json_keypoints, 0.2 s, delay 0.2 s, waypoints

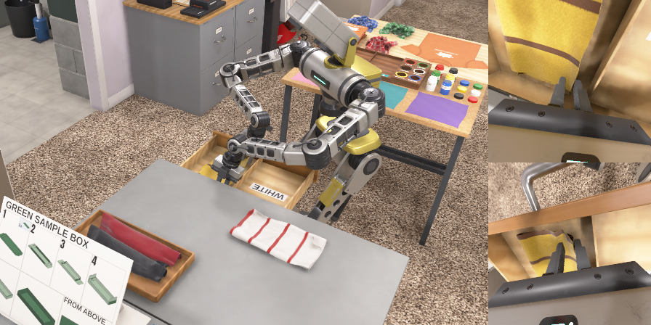R 363 -77 758, 11 -19 -97, -51 83 -23, 20. L 544 43 756, 26 -11 -96, -51 83 -23, 17. Base. Camera 1214 1327 1952, -41 -69 -59, -88 48 5
{"right": {"points": [348.8, -53.4, 874.8, 372.9, -93.2, 762.4, 352.3, -60.1, 753.4]}, "left": {"points": [512.4, 55.6, 871.1, 534.2, 58.3, 751.7, 553.2, 27.6, 760.2]}, "base": [0.0, 0.0, 0.000]}

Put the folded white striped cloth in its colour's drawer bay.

{"right": {"points": [348.9, -51.2, 893.1, 372.5, -90.2, 780.3, 351.8, -57.1, 771.6]}, "left": {"points": [510.8, 57.6, 890.2, 532.6, 60.5, 770.7, 551.6, 29.8, 779.2]}, "base": [0.0, 0.1, 0.000]}
